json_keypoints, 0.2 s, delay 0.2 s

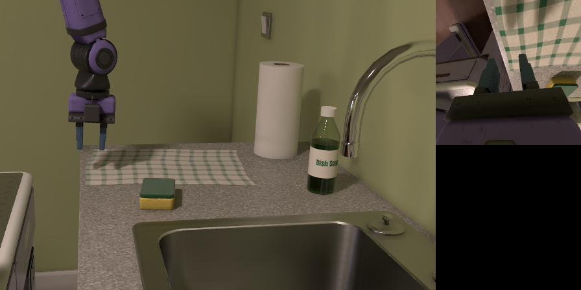R 422 -403 983, 0 5 -100, -3 -100 -5, 35. Camera -794 -397 1334, 93 -22 -28, -22 -98 5
{"arm": {"points": [421.8, -408.2, 1102.7, 422.4, -375.0, 984.1, 420.9, -430.1, 981.5]}}

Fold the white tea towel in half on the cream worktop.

{"arm": {"points": [433.5, -405.2, 1079.8, 434.5, -372.1, 961.2, 433.0, -427.1, 958.6]}}
